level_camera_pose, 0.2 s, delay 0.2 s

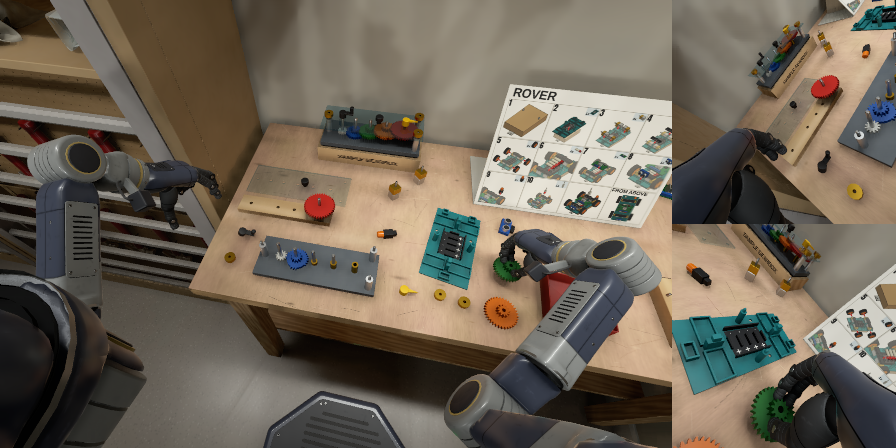R 390 629 326, 0 100 0, -17 0 99, 18, tips 16 31 124, 23 64 124, 6 63 125, -10 43 56, -22 42 51. L -293 522 405, 0 100 0, -60 0 -80, 90, tips 15 6 124, 24 -99 125, 7 -99 125, -10 -40 66, -21 -39 59. Base. Head 12 55. Camera 685, 0 82 57, 100 0 0
R597657331500600500483500599018t500500500i500500500m500500500r500500500l500500500 L427630351500600500440500420090t500500500i500500500m500500500r500500500l500500500 B500500500 E500500

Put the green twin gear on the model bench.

R598663331500600500483500599003t502516495i498493498m500493498 Li500499500l500499499
